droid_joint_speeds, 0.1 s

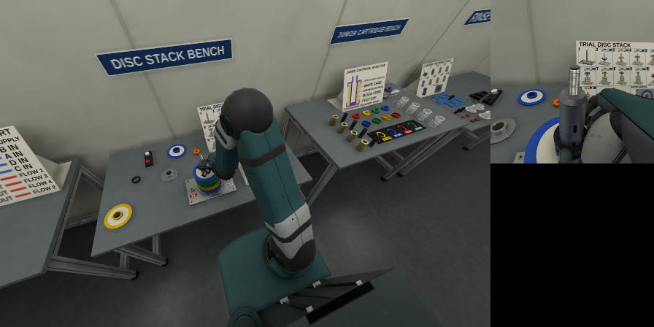R joints -16 30 133 -35 53, 547 174 179, 25 57 -79, 92 -40 0, 27, tips 17 18 107, 16 75 107, 6 45 63. Torso joints 685. Base. Camera 11 147 850, 58 -21 -79, -34 -94 0

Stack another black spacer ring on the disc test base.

[0.00, 0.02, -0.01, -0.01, 0.00, 0.88, 0.000, 0.000, 0.000, 0.000, 0.000, 0.000, 0.000, 0.000, 0.000, -0.001, 0.000, 0.000, 0.00]
